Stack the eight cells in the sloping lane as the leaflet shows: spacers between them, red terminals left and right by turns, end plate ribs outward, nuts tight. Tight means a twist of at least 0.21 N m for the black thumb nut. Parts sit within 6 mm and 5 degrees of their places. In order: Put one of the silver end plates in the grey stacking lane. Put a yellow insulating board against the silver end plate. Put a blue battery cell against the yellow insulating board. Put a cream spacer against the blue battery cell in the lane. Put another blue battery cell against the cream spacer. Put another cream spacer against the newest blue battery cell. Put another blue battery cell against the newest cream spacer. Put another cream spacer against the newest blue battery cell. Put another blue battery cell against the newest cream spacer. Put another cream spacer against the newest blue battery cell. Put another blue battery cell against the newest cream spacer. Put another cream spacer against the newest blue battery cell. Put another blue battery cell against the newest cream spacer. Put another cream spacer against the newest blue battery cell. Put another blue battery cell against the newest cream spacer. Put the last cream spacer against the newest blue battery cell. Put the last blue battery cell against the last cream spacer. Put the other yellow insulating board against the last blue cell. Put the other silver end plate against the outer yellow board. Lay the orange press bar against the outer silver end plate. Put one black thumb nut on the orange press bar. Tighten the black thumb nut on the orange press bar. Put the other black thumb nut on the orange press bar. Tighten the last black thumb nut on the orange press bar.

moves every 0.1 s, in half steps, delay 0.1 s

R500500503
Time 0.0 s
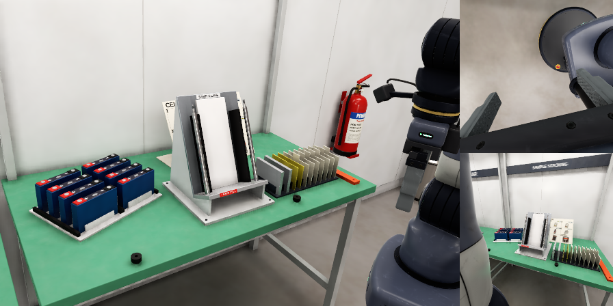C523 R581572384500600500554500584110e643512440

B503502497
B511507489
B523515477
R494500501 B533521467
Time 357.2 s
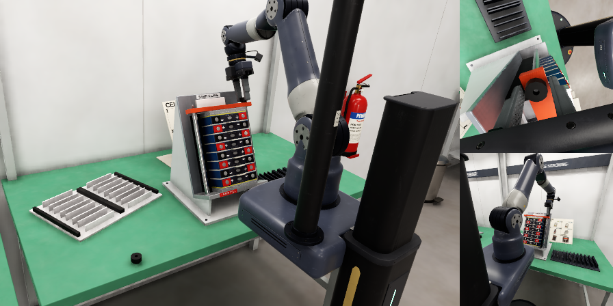C523 R522593579524591466558459429038e542511526

R502498499475400537500
R501498498475402537500
R500500500473400536500
R502500499473398538500
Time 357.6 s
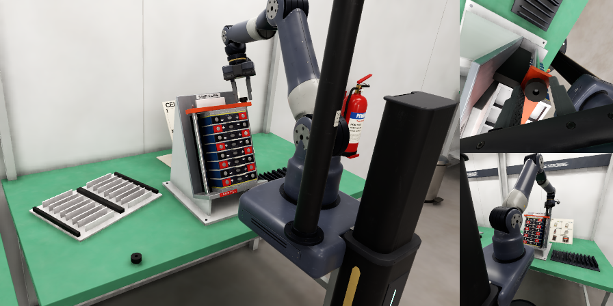C523 R522593579523591467596474497038e542511526

R502500499475398539500
R502498499475400537500
R501498498475402537500
R501500498473400536500
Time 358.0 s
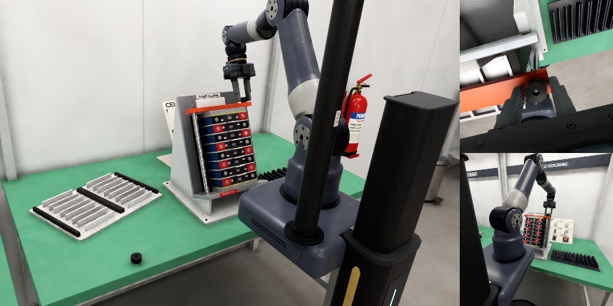C523 R522593579523591467574506567038e542511526

R502500499475400537500
R502498499475400537500
R503498497475398539500
R501498498475400537500
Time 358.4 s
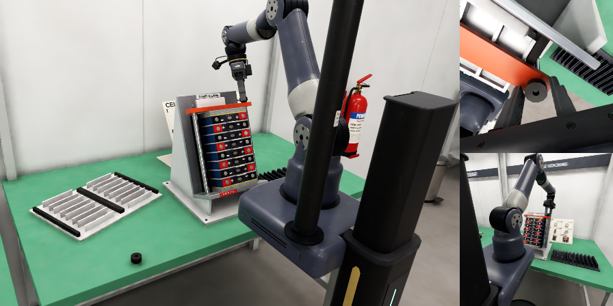C523 R522593579523591466503534594038e542511526

R501498498475400537500
R501498498473400536500
R502498499473400536500
R502498501475400537500
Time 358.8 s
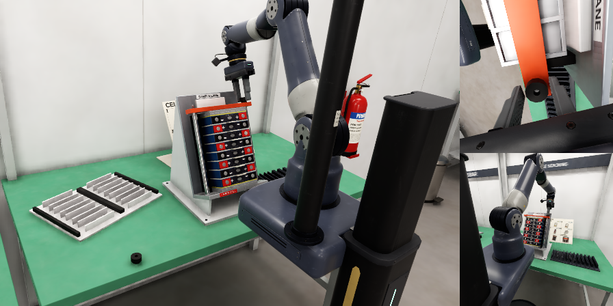C523 R522593579524591466431540560038e542511526

R502498499475406537500
R501500498479422530500
R501500498486444521500
R501500498493470510500
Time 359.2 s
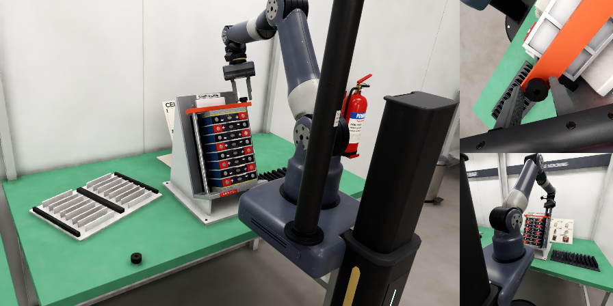C523 R522593579524591466403523495038e542511526

R502498499499490504500
hold
hold
R501500498500500500495
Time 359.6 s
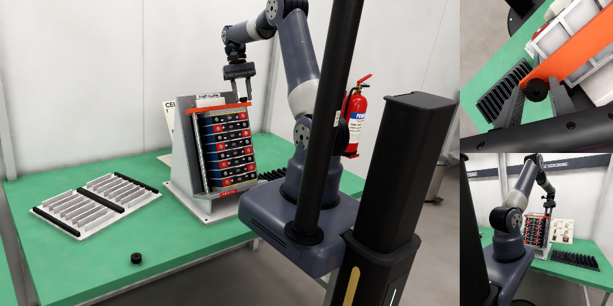C523 R522593579524591467404518481038e542511526

hold
hold
R502498499500500500495
hold
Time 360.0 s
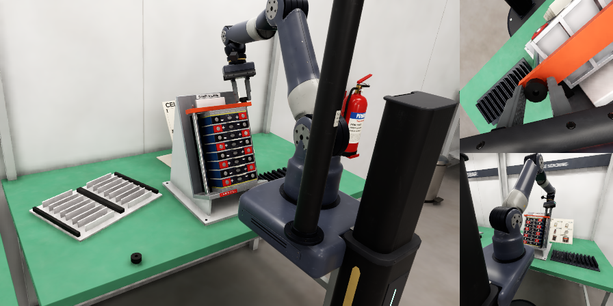C523 R522593579524591466404518480033e542511526

R501498498500502500495
hold
R501498498500500500495
R501498498499500502504
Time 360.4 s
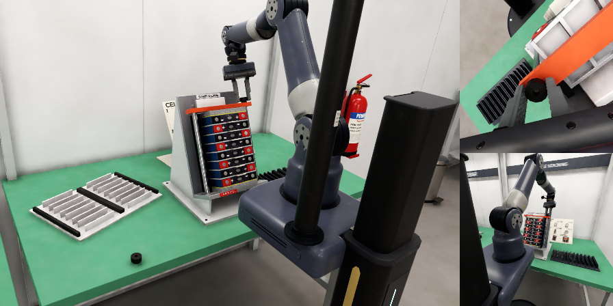C523 R522593579524591466404518481029e542511526

R502500499
R502500499500504500500
R503500497506520493500
R502500499511542484500
R502500499517570476500
R502500499524590467500
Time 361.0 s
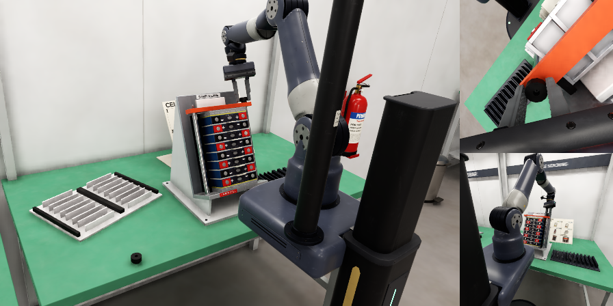C523 R522593579524591466403524497029e542511526

R502500499525600463500
R502500499527602462500
R502500499527602462500
R502500499525600463500
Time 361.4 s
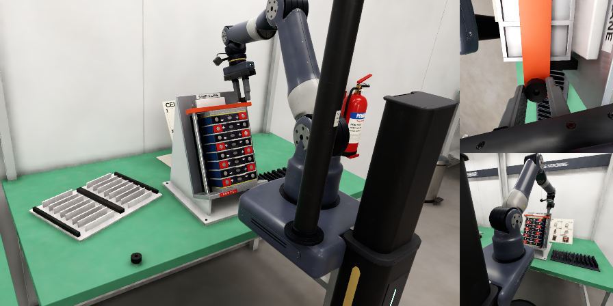C523 R522593579523591466435540564029e542511526

R502500499525598463500
R502500499525600463500
R502500499525600463500
R502500499525600463500
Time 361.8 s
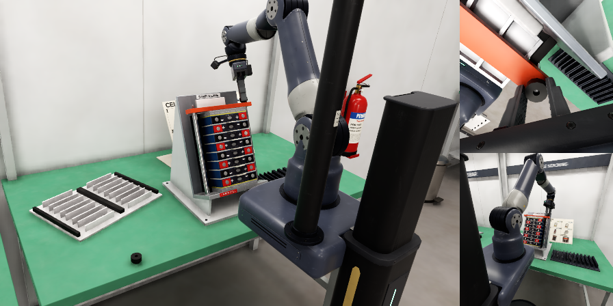C523 R522593579523591466508533594029e542511526

R502500499525600463500
R502500499525600463500
R501500498525604461500
R501500498525602461500
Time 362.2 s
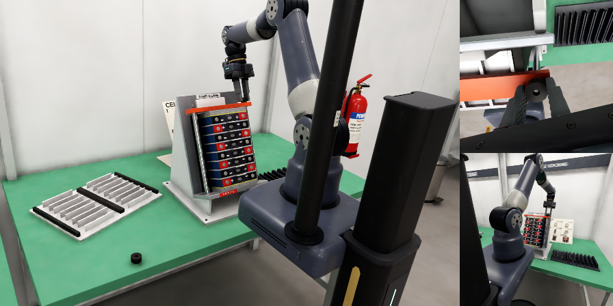C523 R522593579523591466576504565029e542511526

R501500498527602462500
R502498499527600464500
R501498498527600464504
R502500501527602462500
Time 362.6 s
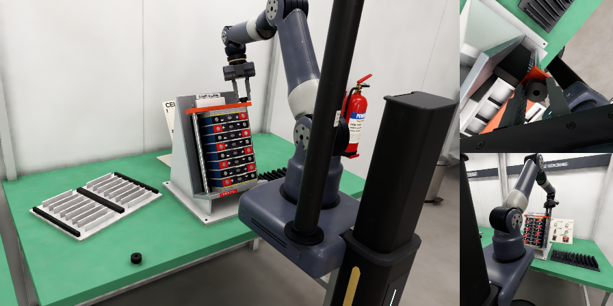C523 R522593579523591466596473495029e542511526

R500500500525600463504
R501500498527604462500
R501500498527602464504
R501500498527604462500
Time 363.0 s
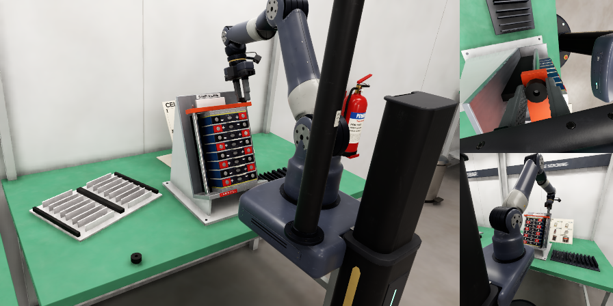C523 R523593579524591466555459428028e542511526

R500498500527604462504
R500498500527604462500
R500498500527600464504
R500498500525598463500
